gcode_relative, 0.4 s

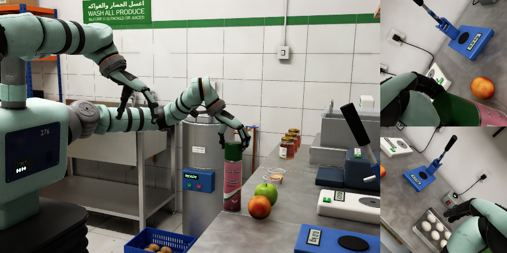R 405 25 340, 0 0 -100, 100 0 0, 81, tips 13 -10 103, 18 89 104, 3 89 105. L 544 357 208, 2 16 -99, -100 1 -2, 49, tips 13 -10 105, 19 -70 105, 3 -71 105. Camera 862 -723 486, -39 90 -19, 92 39 0

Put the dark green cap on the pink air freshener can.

T1 G91 G1 X-0.4 Y-0.1 Z0.1
T2 G91 G1 X-0.1 Y0.0 Z-10.7 A0.0 B0.0 C0.0 S33.9
